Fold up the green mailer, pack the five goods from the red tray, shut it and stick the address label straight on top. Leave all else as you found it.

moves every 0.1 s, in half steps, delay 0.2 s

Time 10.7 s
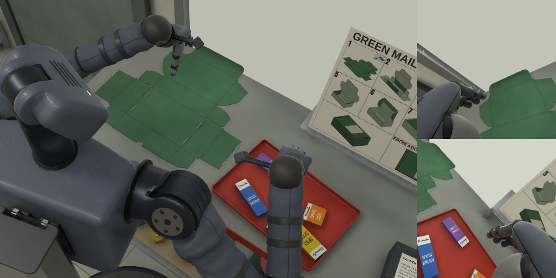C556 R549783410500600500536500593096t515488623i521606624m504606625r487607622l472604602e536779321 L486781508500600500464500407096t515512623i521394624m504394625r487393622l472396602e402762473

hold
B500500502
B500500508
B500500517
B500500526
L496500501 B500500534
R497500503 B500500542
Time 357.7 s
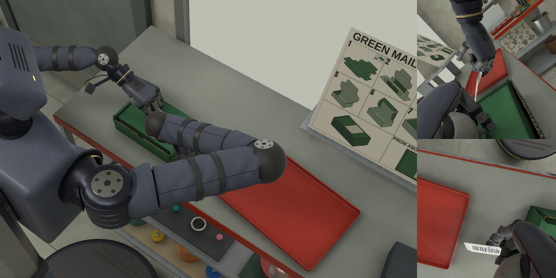C556 R506811454583536543465593489048t515503625i515589626m506544574r490540566l479539560e533743397 L463822482530593478425538555000t508456623i517452625m506457574r490459566l479461559e353785508

L502498499506504509500t507504501i499495501
Ri500501500 L506484498513506516500t507504502i499496501
L508478499518506523500t507512501i498487501
L509484501521504526500t507504501i498490502
Ri500501499 L509498501524500527500t505509500i498488500
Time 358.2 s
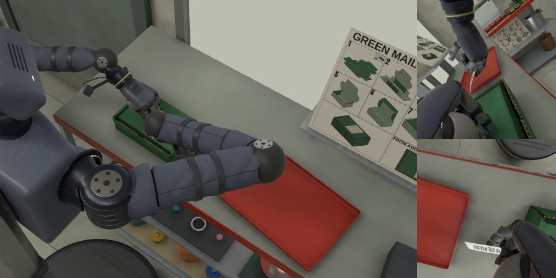C556 R506811454583536543465593489049t515503625i515590626m506544574r490540566l479539560e533743397 L461822481524595481425531558000t508458623i517453624m506457574r490459566l479461559e354783510

L507508502524500527500t501513500i499486499
L505514502516500519500t500516500i499485499
L503514501508500510500
L500516500
Ri500500501 L500510500
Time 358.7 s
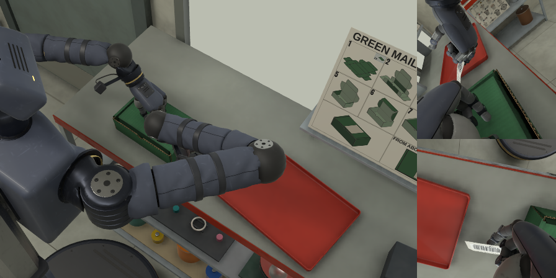C556 R506811454583536543465593489050t515503625i515591625m506544574r490540566l479539560e533743397 L462822482501600499422501562015t515474624i515432625m506456574r490459566l479461559e367777514

L502496506
Ri500499501 L512482515i500498501
L527486530t501500500e519486505
L533502539e527490502
L524510529i500501500
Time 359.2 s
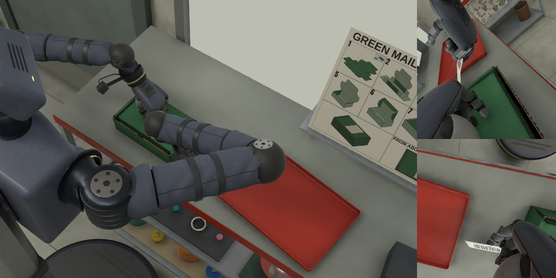C556 R506811454583536543465593489050t515503625i515591626m506544574r490540566l479539560e533743397 L463822483500600500422500562023t514480624i515427625m506456574r490459566l479461559e369776514

L509512512
L501512502
Ri501499499 L498512501
L502498506
L510484515
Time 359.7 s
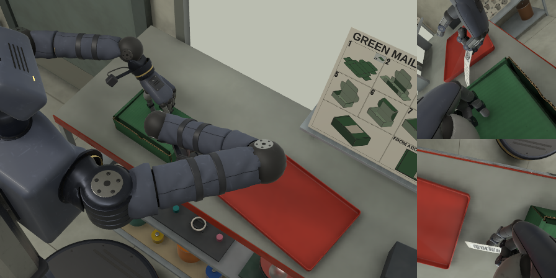C556 R506811454583536543465593489049t515503625i515591626m506544574r490540566l479539560e533743397 L468823489500600500422500562023t515480624i515427626m506456574r490459566l479461559e373775514

Ri500501500 L527486530
L535500540
L524510529
L511510513
L501508502
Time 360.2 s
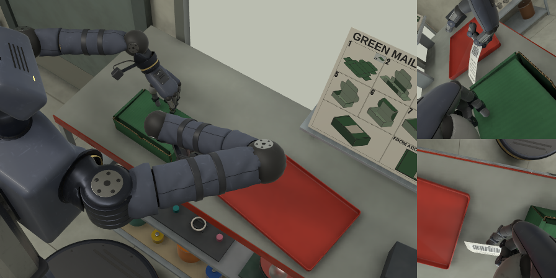C556 R506811454583536543465593489049t515503625i516591625m506544574r490540566l479539560e533744397 L473822495500600500422500562023t515480624i515427626m506456574r490459566l479461559e377774514

Ri499500500 L498504501
hold
L500504500
hold
Ri500500501
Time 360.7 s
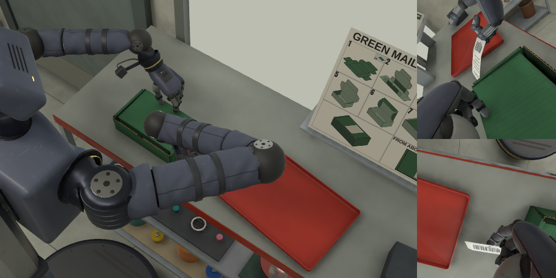C556 R506811454583536543465593489049t515503625i515591625m506544574r490540566l479539560e533743397 L474823496500600500422500562023t515480624i515427626m506456574r490459566l479461559e379775514

L498510501
Lt500501500i500498499
L493478505499496498500
L482444509499492496500t500504500i499495500
L454434520494484491500i500497500
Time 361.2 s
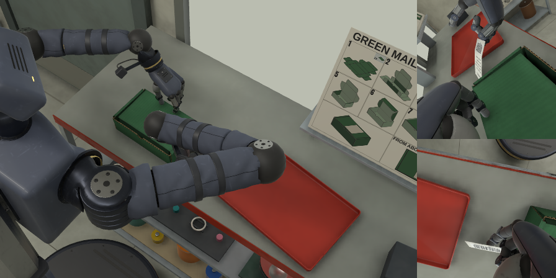C556 R506811454583536543465593489049t515503625i515591626m506544574r490540566l479539560e533743397 L474823496500600500422501562023t515480624i515427625m506456574r490459566l479461559e379775514

L420448527491478488500t500504500i500497500e393482518
Ri501499499 L403464532491478488500i500498500
L400472535494480490500t500504500i500496500
L401474533494482490500
Ri500501500 L403474527492482490500t500504500i500496500
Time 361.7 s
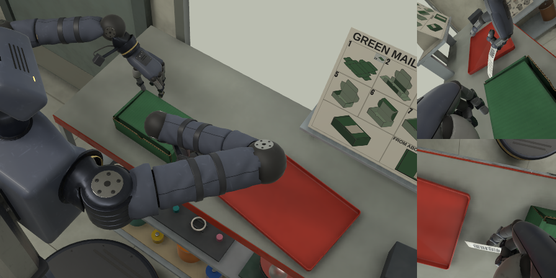C556 R506811454583536543465593489049t515503625i515590626m506544574r490540566l479539560e533744397 L460810502509600496414510550030t515484624i515422625m506456574r490459566l479461559e358770517

L405474520493480492500t500506500i500495500
L412476517495480493500
L444484511499488496500
L482494503499496498500
hold
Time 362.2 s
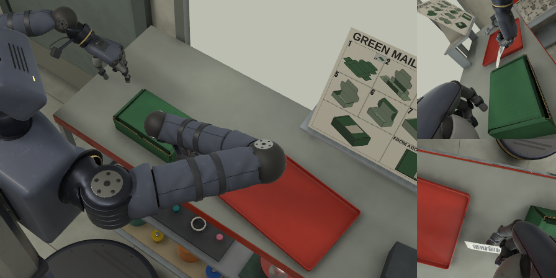C556 R506811454583536543465593489049t515503625i515591625m506544574r490540566l479539560e533744397 L435803508519598493408520532040t515491624i515416625m506456574r490459566l479461559e326763510

L504502500
Ri499500500
hold
L497500499
L497500499
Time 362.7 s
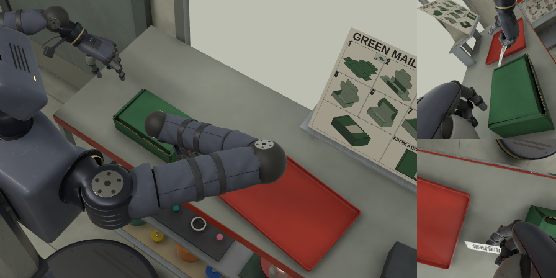C556 R506811454583536543465593489049t515503625i515591625m506544574r490540566l479539560e533744397 L432802508520598494407521531041t515492624i515415625m506456574r490459566l479461559e323762509

R500500500
hold
hold
R493480516510498494500t500506499
R484464530518496486500t500510499
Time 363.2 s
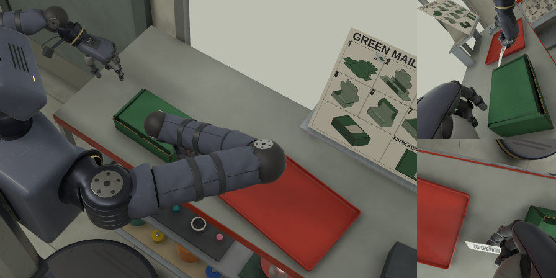C556 R506811454583536543465593489049t515503625i514591625m506544574r490540566l479539560e533744397 L432802508520598494407521531041t515492624i515415625m506456574r490459566l479461559e323762509

R466468533516496487500t500510500
R447484529510498492500t500511500
R437496527505500496500t500510500
R437502525t500509500 L501502502t500494500i500505500
R437502527t500508500e460512572 L513506510t500493500i500506500
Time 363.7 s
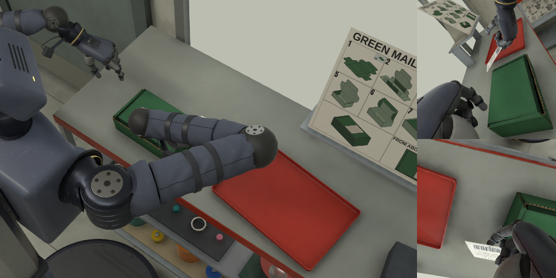C556 R497805461584525548472596499036t515516624i514591625m506544574r490540566l479539560e530744407 L432802508520598494407521531041t515492624i515415625m506456574r490459566l479461559e323762509

R438500529t500507500 L524512518499502498500t500490500i500509500
R439500531t500508500 L530516522499502496500t500489500i500512500
R438504529t500508500e451504562 L528518523499502496500t500497500i500505500
R439506526t500498500i501497501e448502559 L528518523499502496500t500498500i500504500
R439506526t500500499i501492501m500500498r500500499l500501498 L528518521499502498500t500498500i500504500
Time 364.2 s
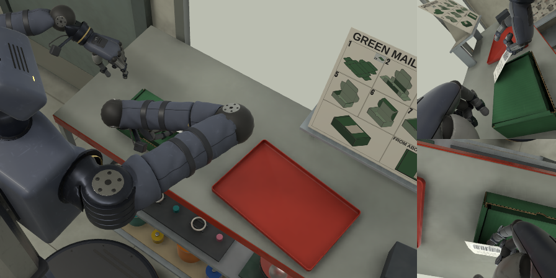C556 R480805468584524548473596500024t515528624i514591625m506544574r490540566l479539560e518748425 L437805512521597492408522532023t515480624i515427625m506457574r490459566l479461559e327765510

R440506528t501504497i501487500m500500497r500500497l501500497 L520512512i500504500
R439506531t501510497i501487500m500500497l501500497 Lt500496500i500504500
R439508531m500500497r500500497l501501497 L500500500t500496500i500504500
R442508527t500511498i500489498m500500497r500500497l501500497 Lt500496500
R464504517t500510499i500490498m500500497r500500497l500500498 Lt500496500i500504500
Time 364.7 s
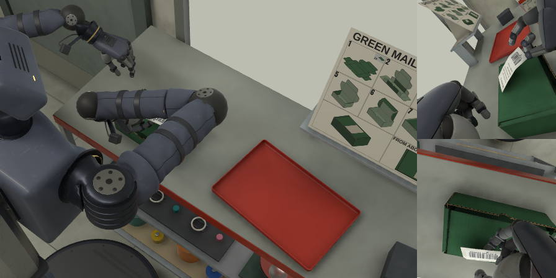C556 R464807476584524548473596500010t516535622i516577626m506544571r490540563l479539557e504751439 L442808516522597492408524533018t515477624i515431625m506457574r490459566l479461559e333768512

Rt500509499i500491498m500500497r500500497l500500498 Lt500496500i500504500
Rt501507499i501494499m500500497r500500497l500500498 Lt500496500i500504500
Rt500506499i500495499m500500497l500501498 Lt500496500i500504500
Rt500505499i500495499m500500497r500501498l500501498 Lt500496500i500504500
Rt500504499i500496499m500500497 Lt500496500i500504500
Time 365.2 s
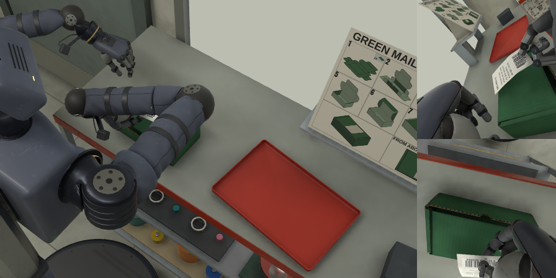C556 R458808479584524548473596500000t516548620i516564624m506544566r490540559l479540553e496753444 L442808516522597492408524533009t515471624i515437625m506457574r490459566l479461559e333768512

Rt500502500i500498500m500501498l500501499 Lt500496500i501504500
R503500501t500503500i501497500r499501499l500501499 Lt500496500i501504500
Rm500501499 Lt500496500i501504500
Rt500504499i501495499r500501499 Lt500496500i500504500
Rt500505499i500494498r500502499 Lt500496500i500504500
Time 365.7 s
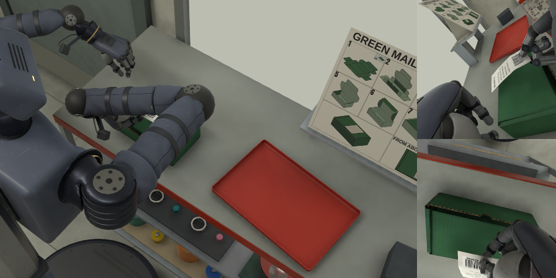C556 R458808479584524548473596500000t516550621i516563624m506545563r490541557l478541551e496753444 L441808516522597492408524533000t515465624i516443625m506457574r490459566l479461559e333768512

Ri500493498 Lt500496500i500504500
R500502500496504500500e496512500 L520498490499508498500t500496500
R500506500486510497500i501495499e489530500 L555498472499518496500t499495500e559514513
R501510502481516497500t500502500i500497500e481544501 L581500455497528497500t500494498i501507498e588522517
R501510504480518497500t500499501i500499500m500500501e478546500 L587502448497532497500t501487495i502515495m500500497r500500498l500500498e599526512
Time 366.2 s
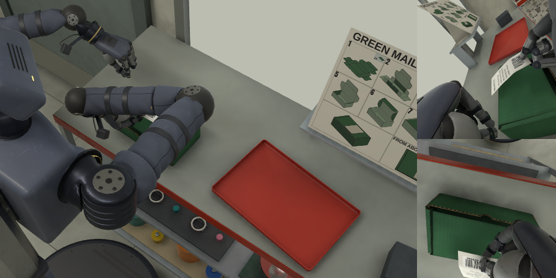C556 R458808479585525546473596498000t516551622i516562624m507545562r490543556l478542551e496754444 L444807514523597490410525536000t515460625i516447626m506457574r490459566l479461559e335769512

R503514503477514501500t500498501i500501500m500500502r500499501l500500501e484538498 L582504446496534495500t502480491i504522490r500500497e598524504
R501520504478506509500t500497501i500502500m500499503r500499503l501499502 L573508450498536494500t502478491i504522490m500500497l500500497
R501528504480502514500t500497501i500503500m500499504r500499504l501499503 L562508456498536494500t503479491i504522490m500500497r500500497
R504532505482500516500t499488502i500495501m500499510r500498509l501498508 L553508464496534495500m500500497r500500497l501499498
R503526503485500512500t500489501i500492501 L538510472496534495500m500500497l501499498
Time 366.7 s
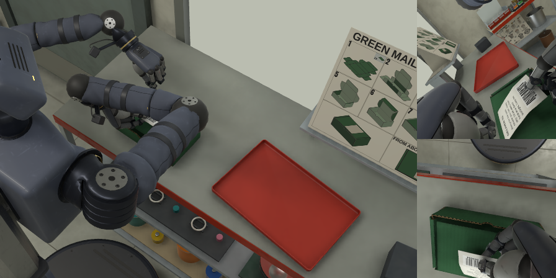C556 R458813479589534530470594481000t516549623i516565625m507544565r490542558l478541552e492764443 L466809501522596481426529561000t514458624i517450625m506456571r490460563l479461557e360775515

R499490498505500496500t499489501 L488498507501492502500t503484494i503516493m500500497r500500497l500499498
Rt500493500i500495500 Lm500500497l500500498
Rt500496500 Lt503482493i503518492r499499498l500500498
Lt503478491i504522490m500499498r499499498l500499498
Ri500500499 Lm500499498
